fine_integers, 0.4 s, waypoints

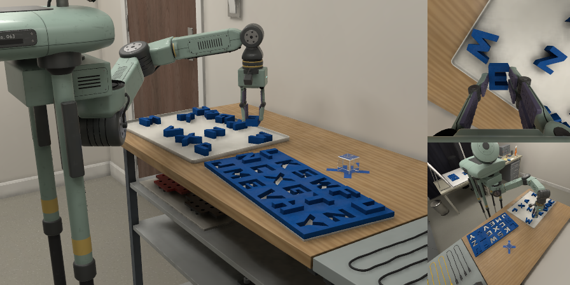R 742 63 75, 1 0 -100, -69 72 -1, 38. Base. Camera -225 -1324 517, 49 82 -30, 86 -52 -2
74248,6330,7475,-11682,29021,-43,3782,0,0,0

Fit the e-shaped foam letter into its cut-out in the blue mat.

68061,-2312,7862,-18880,24739,-350,3655,4,-2,0
